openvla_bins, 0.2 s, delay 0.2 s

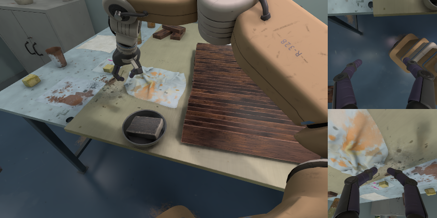R -145 -127 576, -23 40 89, -83 40 -39, 22, tips 0 -20 146, 0 19 147. L -350 90 259, 6 54 84, 96 20 -19, 100, tips 0 58 146, 0 -58 147. Camera 1178, 0 -70 -72

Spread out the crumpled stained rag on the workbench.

128 128 128 128 128 128 44 128 128 128 128 128 128 128 128 128 128 128 128 202 128 128 128 128 128 128
